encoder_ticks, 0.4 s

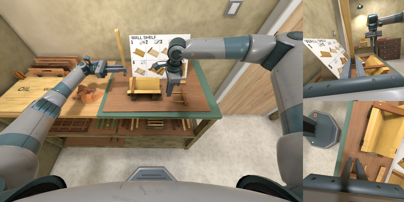R joints 94 30 -98 109 -89 82 -17, 562 -99 116, 1 1 -100, 100 10 1, 16. L joints 54 35 -47 56 -35 77 -91, 730 173 164, 5 -100 0, -100 -5 0, 15. Torso joints 678. Base. Head 0 52. Camera 132 1 596, 61 0 -79, 0 -100 0
3119,2386,931,3287,1034,2985,1857,16,2659,2443,1514,2685,1650,2924,1008,15,678,0,0,2048,2047,2640

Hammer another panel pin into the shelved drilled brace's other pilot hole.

3104,2378,939,3261,1024,2988,1327,14,2659,2443,1514,2685,1652,2924,1007,0,678,0,0,2048,2047,2640
